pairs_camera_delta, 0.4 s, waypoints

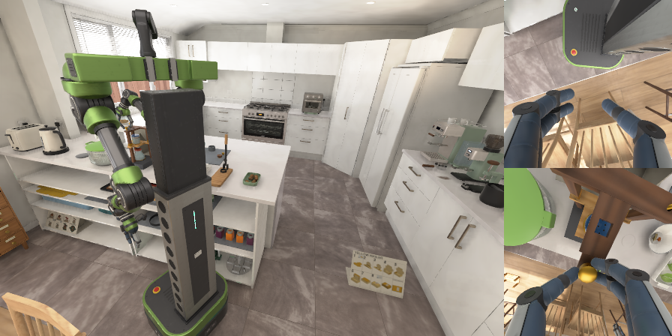R -931 -302 1561, -3 90 43, 98 -6 20, 16, tips 0 -19 143, 12 13 145, -12 14 146. L -598 381 1072, -4 90 43, 78 30 -55, 40, tips 0 29 145, 12 -28 146, -12 -28 146. Base. Camera 1675, 4 -90 -44

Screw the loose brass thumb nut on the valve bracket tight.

R: position x=-1 y=+2 z=+0 rotation rx=-0.8 ry=+22.8 rz=+11.9 grip=+2 thumb thumb_x=+0 thumb_y=-2 thumb_z=+0 index index_x=+0 index_y=+2 index_z=+0 middle middle_x=+0 middle_y=+2 middle_z=+0 | L: position x=+0 y=+0 z=+0 rotation rx=+0.0 ry=+0.0 rz=+0.0 grip=+1 thumb thumb_x=+0 thumb_y=+0 thumb_z=+0 index index_x=+0 index_y=+1 index_z=+0 middle middle_x=+0 middle_y=+1 middle_z=+0 | base forward=+0 left=+0 turn_left=+0.0
